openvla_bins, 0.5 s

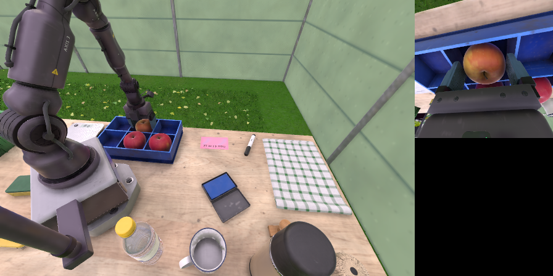R -283 -62 707, 0 72 70, 99 7 -7, 82. Camera 530, 0 -72 -70

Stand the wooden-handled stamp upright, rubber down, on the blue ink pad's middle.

165 118 87 128 129 129 178
